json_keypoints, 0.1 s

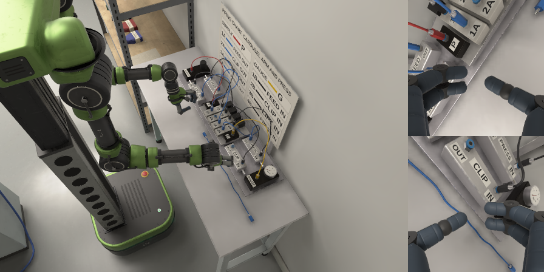R 481 -291 876, 64 -1 -77, 66 -51 56, 22, tips 0 -20 129, 12 19 130, -12 19 130. L 480 73 873, 59 -11 -80, -75 -46 -49, 21, tips 0 20 129, 12 -19 130, -12 -19 130. Base. Camera 115 -835 2105, 23 49 -84, 91 -42 0
{"right": {"points": [403.9, -290.8, 968.1, 467.5, -280.9, 864.7, 494.7, -302.1, 887.7], "thumb": [0.0, -19.9, 129.5], "index": [11.5, 18.7, 130.3], "middle": [-11.5, 18.7, 130.3]}, "left": {"points": [408.6, 86.5, 968.7, 464.1, 63.4, 862.8, 495.0, 82.3, 883.0], "thumb": [0.0, 19.7, 129.5], "index": [11.5, -19.0, 130.4], "middle": [-11.5, -18.6, 130.5]}, "base": [0.0, 0.0, 0.000]}

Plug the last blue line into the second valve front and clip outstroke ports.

{"right": {"points": [403.7, -290.7, 968.1, 467.3, -280.7, 864.8, 494.5, -301.9, 887.8], "thumb": [0.0, -20.6, 129.5], "index": [11.5, 19.2, 130.2], "middle": [-11.5, 18.5, 130.4]}, "left": {"points": [408.3, 86.7, 968.7, 463.9, 63.6, 862.8, 494.6, 82.4, 882.9], "thumb": [0.0, 20.4, 129.2], "index": [11.5, -18.7, 130.1], "middle": [-11.5, -18.9, 130.7]}, "base": [1.1, -53.9, 0.001]}
